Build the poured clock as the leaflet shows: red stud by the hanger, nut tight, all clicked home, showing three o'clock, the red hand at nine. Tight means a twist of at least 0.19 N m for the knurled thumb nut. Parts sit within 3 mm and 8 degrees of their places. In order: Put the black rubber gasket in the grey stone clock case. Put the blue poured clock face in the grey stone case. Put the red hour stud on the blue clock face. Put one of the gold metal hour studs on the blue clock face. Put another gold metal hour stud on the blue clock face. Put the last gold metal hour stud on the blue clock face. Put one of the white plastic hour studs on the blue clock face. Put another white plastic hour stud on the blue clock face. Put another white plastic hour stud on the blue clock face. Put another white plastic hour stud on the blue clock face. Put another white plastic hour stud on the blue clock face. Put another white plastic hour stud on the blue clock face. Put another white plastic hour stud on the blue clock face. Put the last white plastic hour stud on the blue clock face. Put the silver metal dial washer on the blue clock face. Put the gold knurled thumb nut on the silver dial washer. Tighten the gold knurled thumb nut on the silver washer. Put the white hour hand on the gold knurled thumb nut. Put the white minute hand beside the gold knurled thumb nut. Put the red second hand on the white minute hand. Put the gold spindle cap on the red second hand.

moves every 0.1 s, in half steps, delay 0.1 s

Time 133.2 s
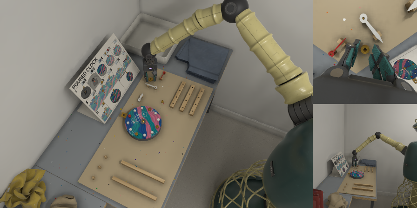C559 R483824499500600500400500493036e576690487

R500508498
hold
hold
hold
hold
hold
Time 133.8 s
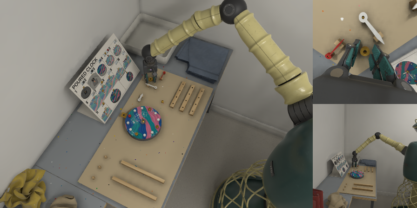C559 R483825499500600500400500493036e576690487

hold
R500496498
hold
hold
hold
R500498498500500500464
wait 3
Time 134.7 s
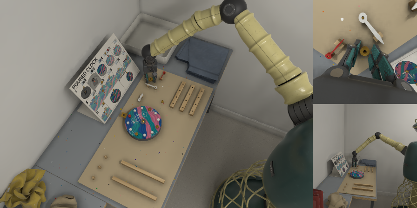C559 R483824499500600500400500493021e576690487

hold
hold
R500490498
R500476498e512492505
R500450498
R500424496500498500500
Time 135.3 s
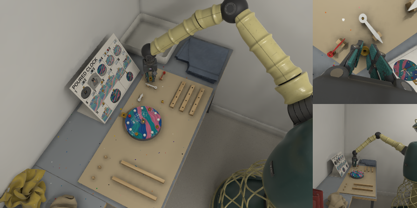C559 R483817499499600500400499492021e578688488

R499410480500488498500
R496410458500472498500
R492424431500454498500
R489446407500438498500e505476490
R488468395500430500500
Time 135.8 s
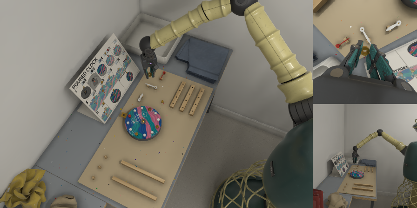C559 R481799485500600500408500461021e583677486

R486486391500428500500
R486496389500426500500
R488500389498426500500
R488500391498426500500e471508484
R488498393498428500500e469510482
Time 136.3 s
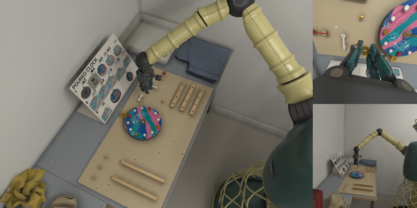C559 R477797453500600500460500408021e577676481

R488500391498428500500e465508476
R488500389500428500500e461508472
R488502395500432500500
R489508407498438500500
R492514427498450500500
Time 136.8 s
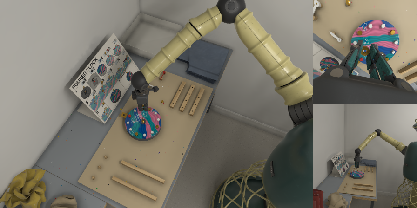C559 R474798428500600500516500401021e566678473

R495518452498466500500
R497516472500480500500
hold
hold
hold
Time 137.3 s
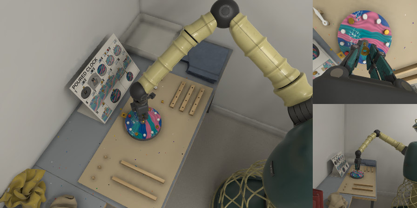C559 R473801421500600500533500406021e562679470

hold
R500506500
R502516500
R502532500
R502542500e488526503
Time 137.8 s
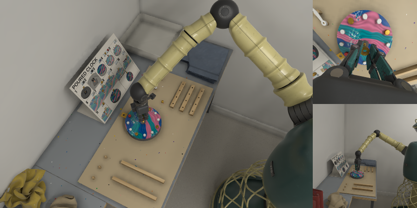C559 R473806422500600500533500406021e561681470

R502542500e488526503
R500536500e490518499
R500526498
R502516498
R500506498
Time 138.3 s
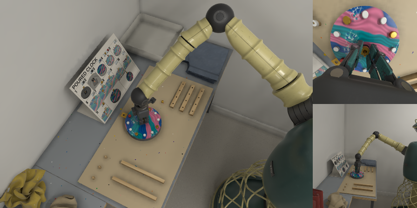C559 R473813422500600500533500406021e558686470

hold
hold
R500504498498544500500
R500504498498590500500
R500504498500610500500e488468465
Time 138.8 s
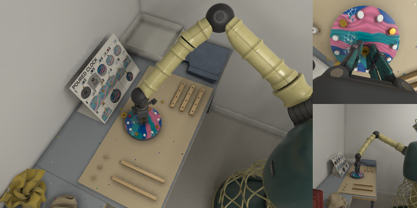C559 R473813422500600499492499400021e558683467

R500504498502612500500
R502504498502614500500
R502504498500616500500e484462453
R502504500500616500500
R502504500500618500500
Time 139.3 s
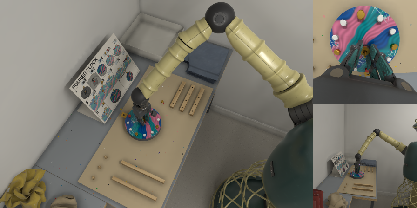C559 R473813422499600499409499458021e554673456

R502504500502620498500
R502504500502620498500
R502504500502620498500e480468427
R502504500502620500500
R504504502502622500500
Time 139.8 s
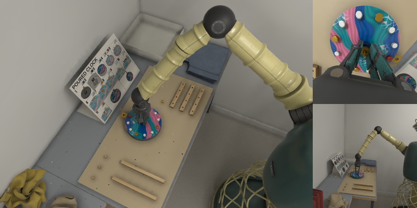C559 R473813421499600499422500563021e549663437

R504506502502622498500
R504506502502622498500
R504506502502620498500
R504506502502620498500
R504506502502622498500
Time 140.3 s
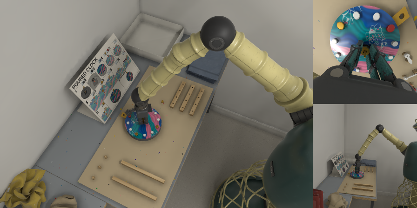C559 R473813421499600499522501598021e545658416

R504506504502622498500
R504506504502620498500
R504506504502620498500e484508421
R506506504502620498500
R506506504502622498500
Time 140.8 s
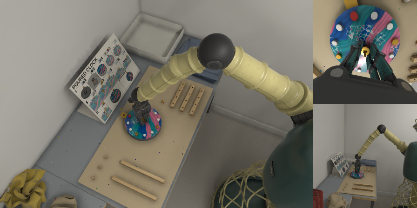C559 R473813421499600499597501524021e541659397

R506504504504622498500
R506504504504620498500
R506504506502620498500
R506504506502622498500
R506504506502622498500
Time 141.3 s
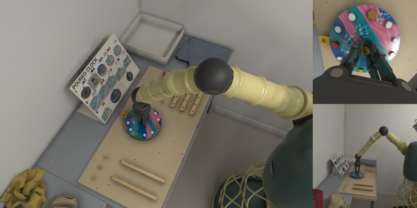C559 R473813421499600498573500431021e538664375

R506504506504620498500
R506504506504620498500
R506504506502614498500
R506504506502602498500
R506504506504588498500e494528462
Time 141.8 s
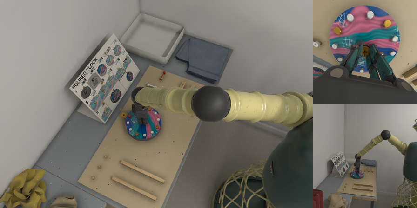C559 R473814421499600499470498405021e535674358

R506504506504556498500
R506504506502522498500
R506504506502506498500
hold
hold
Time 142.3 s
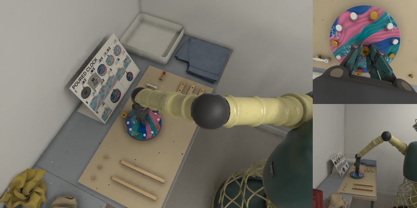C559 R473814421499600499454499411021e535676355

R506504506502500498514
R506504506502500498511
hold
hold
R500498500500494500500
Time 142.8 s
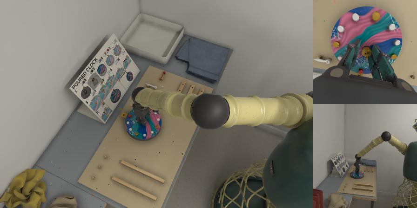C559 R474814422500600500454500411032e535676355

R500500500500456500500
R500500500500410498500
R500498500500388498500
R502498500498382500500
R502498500498382500500
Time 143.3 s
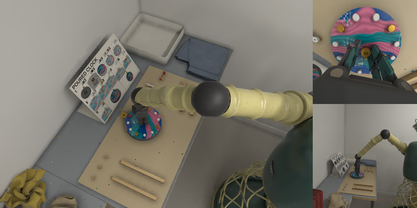C559 R474814422500600500529500404032e536668367

R500498500498382500500
R500500498498382498500
R500498498500382500500
R500498498500382500500
R500498500498382500500
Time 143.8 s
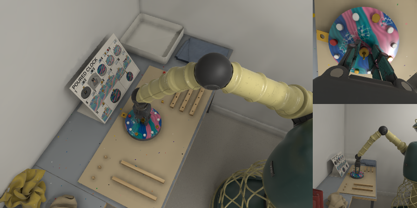C559 R474814422500600500599500483032e539661387

R500500500498382498500
R500500500498382498500
R500500498498382500500
R500498498498382500500
R500498498500384500500
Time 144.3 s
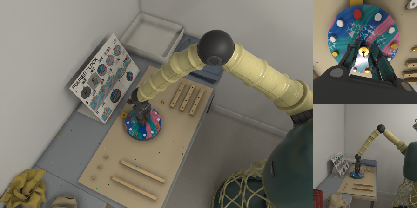C559 R474814422500600500550500587032e543658408

R498498498500384500500
R500498498500382500500
R500498500498382500500e519514587
R500500500498382500500
R500500500500382500500
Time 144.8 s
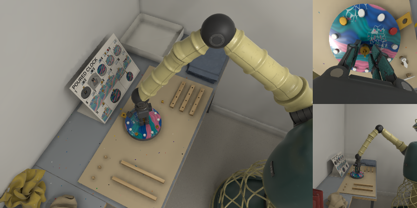C559 R473814422500600500445500584032e547661429

R500500498500382500500
R500500496500384500500
R500500498500384498500
R500498498500382498500e520540577
R498498498498382500500
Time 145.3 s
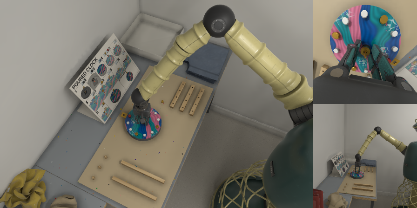C559 R473813422500600501401500489032e552669449

R500500500498382500500
R500500500500384500500
R500500498500386500500
R500500496498390500500
R500498498498392500500e514540545
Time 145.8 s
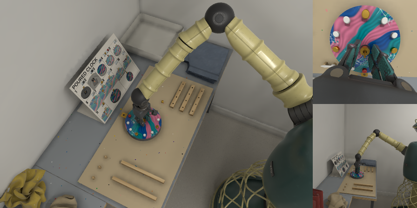C559 R473813422500600500452500412032e556679463

R500498500500392500500
R500498498500392500500e514542541
R500500496500414500500e516554547
R500500500500456500500
hold
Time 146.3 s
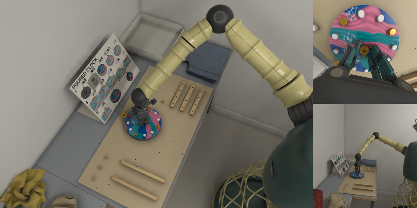C559 R473813422500600500530500405032e560690473

hold
R500500496500500500500
hold
hold
hold
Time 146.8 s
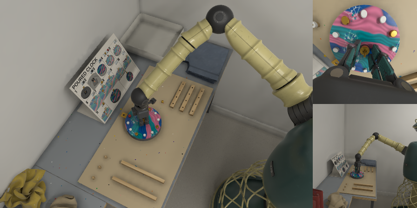C559 R473814422500600500530500405032e560690473

R502498498500500500481
hold
hold
hold
R500500498500506500500
